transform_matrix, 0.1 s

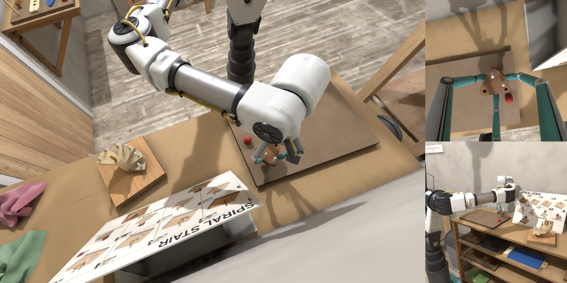R 638 -77 78, 0 0 -100, -52 -86 0, 50, tips 0 -32 198, 27 16 199, -27 16 199. Base. Camera 828 -222 621, -44 -2 -90, 16 98 -10
matrix: 0.856 -0.516 -0.001 0.638 -0.516 -0.856 0.005 -0.077 -0.004 -0.003 -1.000 0.078; gripper: 0.050; thumb: 0.000 -0.032 0.198; index: 0.027 0.016 0.199; middle: -0.027 0.016 0.199
base: 0.000 0.000 0.000

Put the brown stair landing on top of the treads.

matrix: 0.856 -0.517 -0.002 0.637 -0.517 -0.856 0.004 -0.077 -0.004 -0.002 -1.000 0.079; gripper: 0.035; thumb: 0.000 -0.015 0.194; index: 0.003 0.001 0.191; middle: -0.003 0.001 0.191
